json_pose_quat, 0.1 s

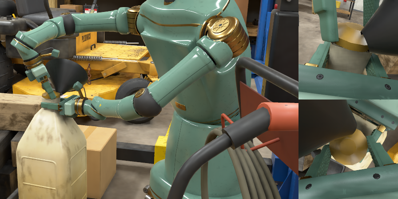R 560 -296 615, -40 7 -91, 17 98 0, 65. L 564 -303 576, 62 -78 -2, -78 -63 1, 56. Camera 1112 1127 1054, -55 -78 -29, -82 57 4
{"right": {"position": [0.560, -0.296, 0.615], "rotation": [0.209, -0.086, -0.974, -0.017], "gripper": 0.065}, "left": {"position": [0.564, -0.303, 0.576], "rotation": [0.306, 0.646, -0.306, 0.629], "gripper": 0.056}}

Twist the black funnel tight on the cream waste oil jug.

{"right": {"rotation": [0.209, -0.088, -0.974, -0.018], "gripper": 0.056}, "left": {"position": [0.564, -0.304, 0.574], "rotation": [0.281, 0.658, -0.293, 0.634], "gripper": 0.046}}
